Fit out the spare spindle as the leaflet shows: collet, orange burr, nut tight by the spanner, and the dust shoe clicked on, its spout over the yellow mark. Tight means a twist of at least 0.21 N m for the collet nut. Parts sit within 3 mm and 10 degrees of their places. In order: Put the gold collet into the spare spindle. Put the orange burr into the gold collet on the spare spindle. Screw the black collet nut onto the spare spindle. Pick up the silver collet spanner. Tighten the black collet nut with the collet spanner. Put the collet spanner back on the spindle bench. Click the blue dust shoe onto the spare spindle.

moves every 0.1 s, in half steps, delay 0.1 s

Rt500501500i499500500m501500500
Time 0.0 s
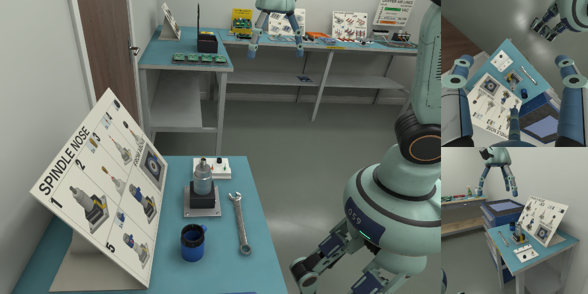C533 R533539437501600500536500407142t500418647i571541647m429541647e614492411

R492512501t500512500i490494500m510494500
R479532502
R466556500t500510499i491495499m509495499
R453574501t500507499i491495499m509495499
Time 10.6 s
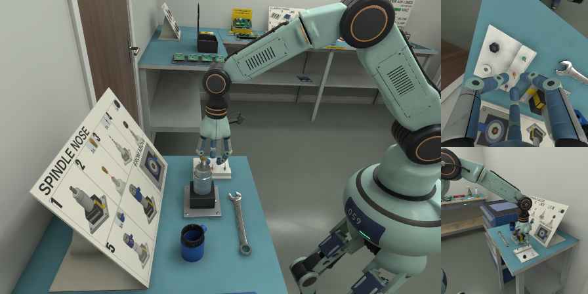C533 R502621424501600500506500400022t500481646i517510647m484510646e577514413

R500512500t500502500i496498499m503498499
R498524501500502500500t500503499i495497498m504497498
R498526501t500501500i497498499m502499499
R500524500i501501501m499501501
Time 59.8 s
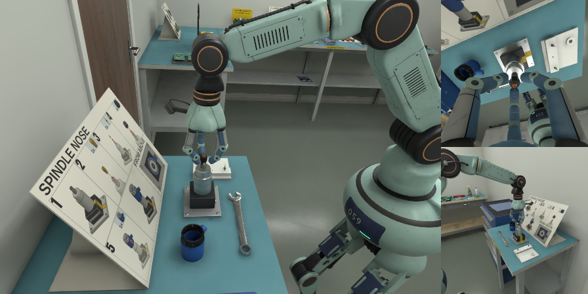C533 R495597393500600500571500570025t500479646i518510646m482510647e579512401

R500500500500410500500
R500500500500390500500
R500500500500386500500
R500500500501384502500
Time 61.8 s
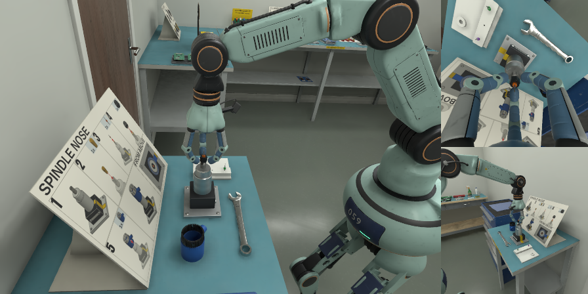C533 R495597393500600500523500403025t500479646i518511646m482510646e579512401

R500500500501386502500
R500500500501386502500
R500500500500394500500
R500500500500436500500
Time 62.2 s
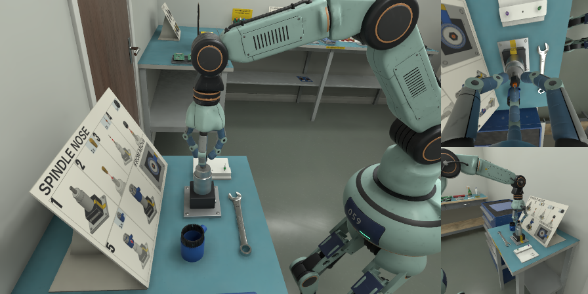C533 R495597393500600500589500455025t500479646i518511646m482510646e579512401

hold
hold
R500500500500500500500
hold
Rt500505500i496498500m504498500
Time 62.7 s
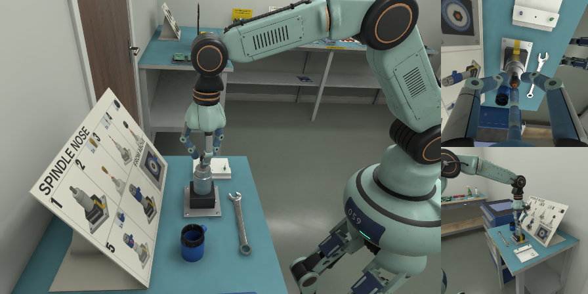C533 R495597393500600500596500472025t500479646i518511646m482510646e579513401

hold
Rt500505500i496498500
Rt500505500i496498500m504498500
Rt500505500i496498500m504498500
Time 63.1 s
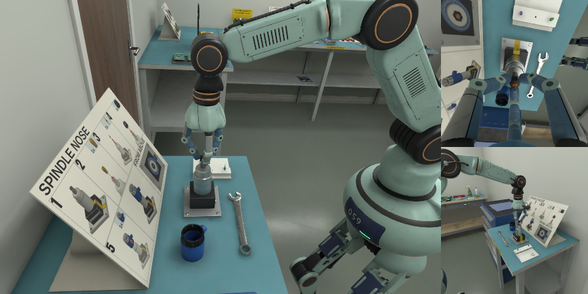C533 R495597393500600500596500472017t500485647i514509646m485508646e579513401

Rt500499500i496497500
Rt500502498i497498498m502499498
Rt500505497i495496496m505497496
R500502500500508500500i495497497m505497497
R500500500500546500500t500504499i497498498m503498499
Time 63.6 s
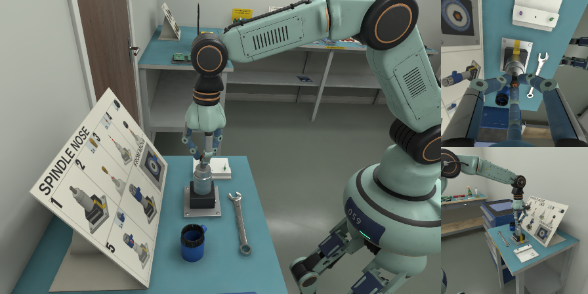C533 R495598393500600500596500471013t500486646i513507646m487507646e579513401

R500500500500584500500
R500500500500602500500
R500500500499606498500i495498498m503497498
R500500500499608498500t500504498m504497498
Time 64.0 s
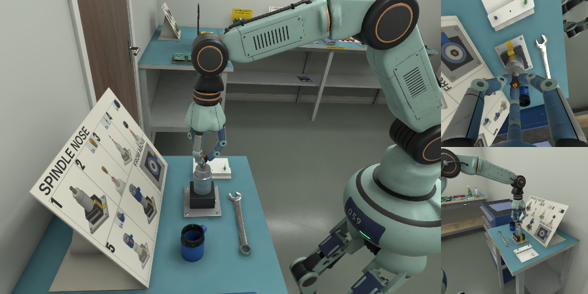C533 R495597393500600500560500420014t500486647i514507646m487508646e579512401

R500500500500606500500i494498498
R502500499500606500500
R502500499499608498500
R500500500499606498500
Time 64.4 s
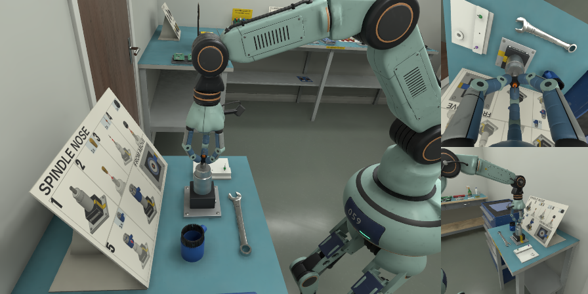C533 R496597393500600500483500402013t500486647i513508646m487508646e579512401

R500500500500606500500
R500500500500606500500
R500500500498606501500
R500500500498606501500
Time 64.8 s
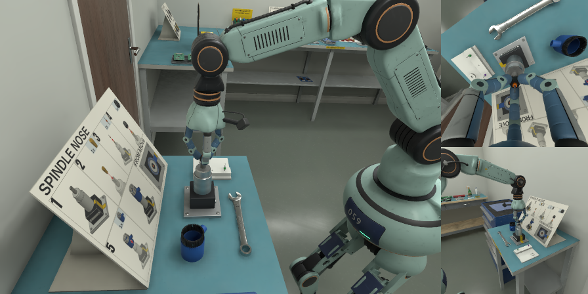C533 R496598393500600500416500445013t500486646i513508647m487508646e579512401

R500500500499606498500
R500500500499606498500
R500500500500606500500
R500500500500606500500
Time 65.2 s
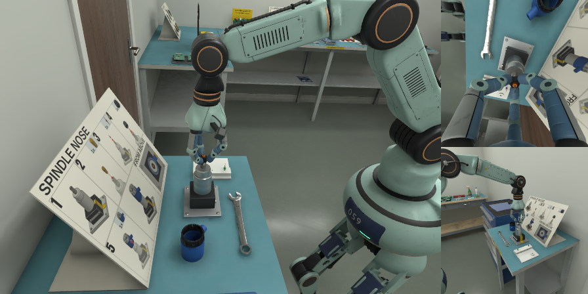C533 R496597393500600500403500524013t500486646i513508647m487508646e579512401

R500500500498606501500
R498500501498606501500m504496498
R498500501499606498500
R500500500499608498500
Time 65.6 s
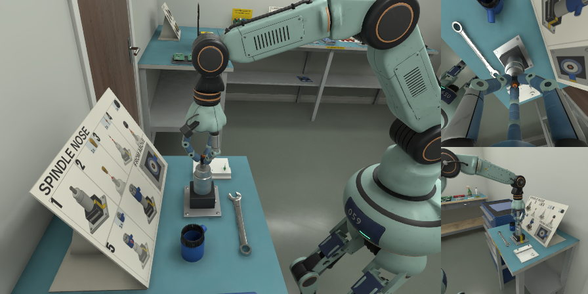C533 R496598393500600500451500587013t500486647i513508647m487507646e580512401

R500500500500606500500
R500500500500606500500
R500500500500606500500
R500500500500606500500
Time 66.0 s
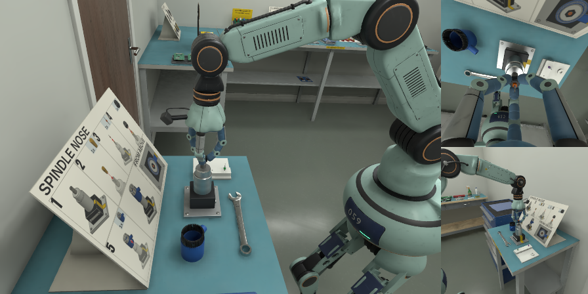C533 R495598393500600500530500595013t500486647i513507647m487507646e579513401

R500500500499606498500
R500500500499608498500
R500500500500600500500
R500500500500560500500
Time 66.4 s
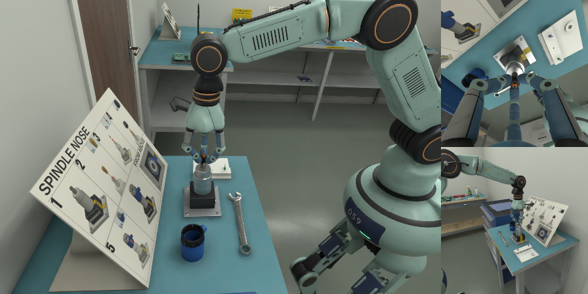C533 R495598393501600500585500552013t500486647i513507647m487507646e579513401

R500500500500520500500
hold
hold
Ri494499497m502495498
Rt500494502i503504501m494500502
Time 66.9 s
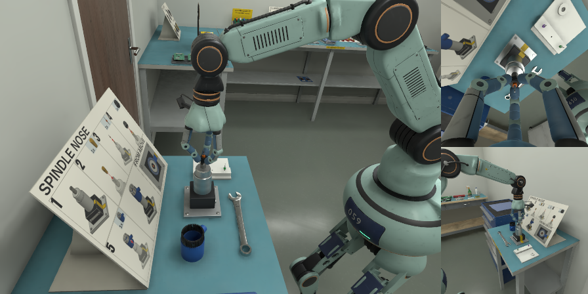C533 R495598393500600500596500527013t500486647i513507647m487508646e579513401

Rt500474506i521514506m479510505
Rt500451505i541525505m459524505
Rt500444499i545526501m455528501
Rt500460495i532518497m467521497
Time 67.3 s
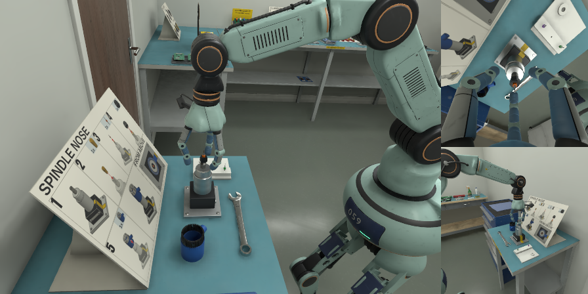C533 R495598393500600500596500527078t500450653i540524653m460522653e579513401

Rt500479495i523513494m477514494
Rt500490497
Ri508504497
Rt500497499m497502499
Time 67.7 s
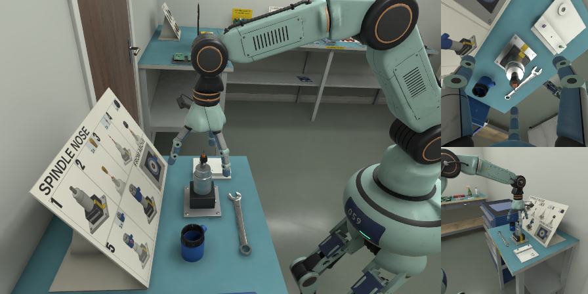C533 R495598393500600500596500527142t500419647i569540648m431540647e579513401

R500498500500494500500t500506500i497497499m504498499
R501484502500466500500t500513500i490494500m510494500
R501466502500436500500
R500456500500418500500t500509499i491495499m509495499
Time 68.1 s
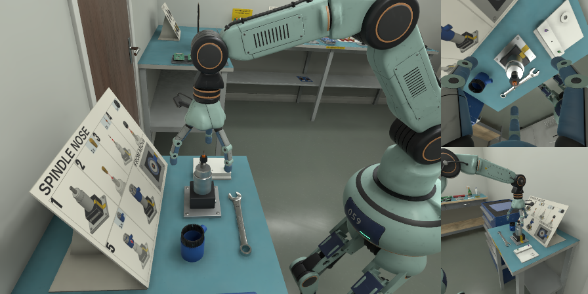C533 R495595393500600500590500545130t500427647i563536647m437536647e580512401

R504454499501410502500t500506499i491495499m509495499
R510460494501404502500t500505500i491495500m510495500
R523470487500402500500t500506500i490494500m511494500
R537486479500404500500t500507500i489494500m511493500
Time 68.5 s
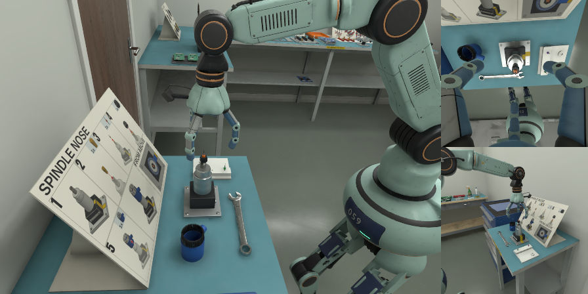C533 R497586392500600500539500592108t500435647i553530647m448530646e582510401

R546498474500406500500t500508500i490494500m510494500
R552504469500404500500t500508500i490494499m510494498
R556506467500402500500t500508500i490494495m511494494
R556506467500404500500t500508500i490494491m510494491
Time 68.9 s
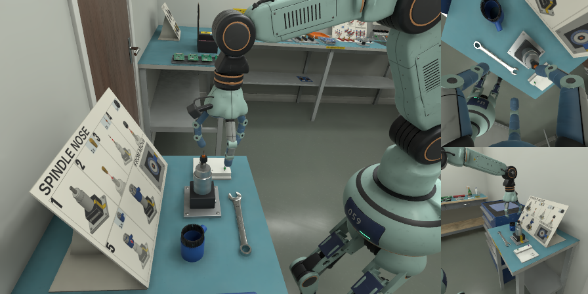C533 R508586386500600500467500595082t500445647i540523646m461523645e590504400

R555504470500406500500t500509500i488493487m511493488
R556504467500404500500t500511495i490494490m510494491
R554506468500404500500t500512492i496498495m503498495
R549510472500406500500t500512489i497499499m503499499
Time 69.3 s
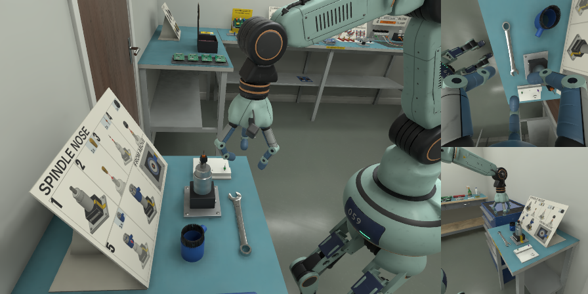C533 R520587379500600500412500548052t500457644i526515633m474515633e600499399

R543518477502410499500t500513490i497499500m502499500
R525540486500438500500t500509495i499499499m501500499
R507564495499466498500t500503501i492495496m508495496
R489578504t500494503i499499500m501499500
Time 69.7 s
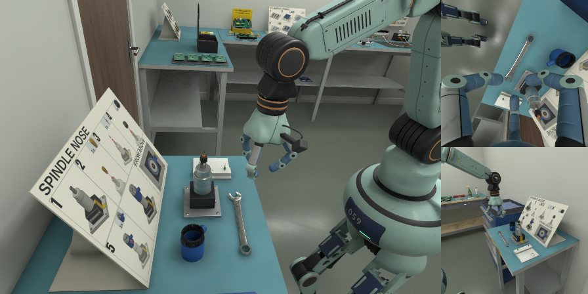C533 R528593375500600500400500494040t500471634i524514632m476514632e605496399

R478584511500498500500t500499498m500500501
R477586513t500502497
R477586513t500504497
R477584513t500503499
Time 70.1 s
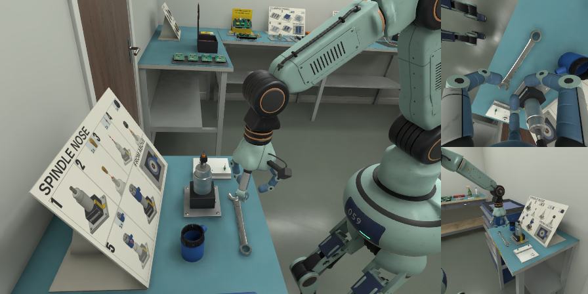C533 R524612377501600500400501490039t500470633i523513632m477513632e596501396

R479576512
R484558508
R489538504t500501500
R494518502
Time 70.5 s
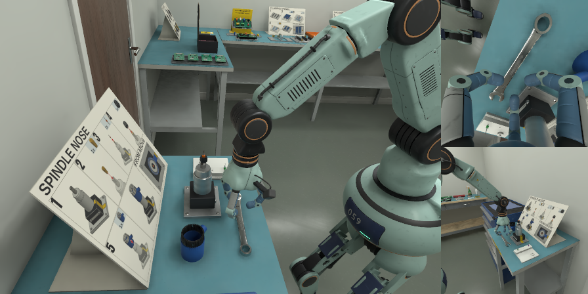C533 R519627379501600500400501491038t500472633i523513633m477513632e585509395

hold
hold
hold
R503516501499500503500
R503530501500500506500
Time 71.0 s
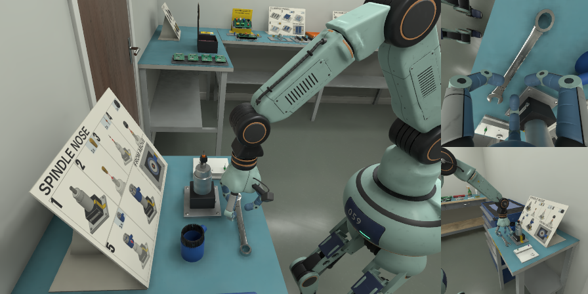C533 R519629379500600500400500491037t500473633i523513633m477513632e584510395

R501530502
R501524502499500503500
R503518501
R502514499
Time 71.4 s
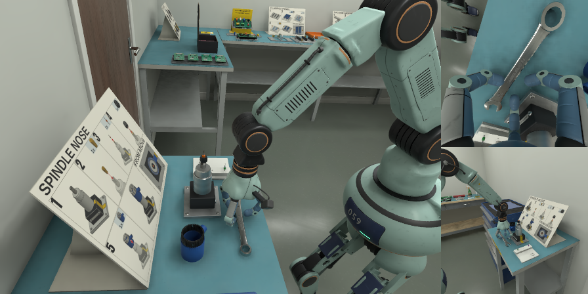C533 R519635380497600499400497491037t500473633i523513633m477513632e582511394

R500512500
R500512500
hold
hold
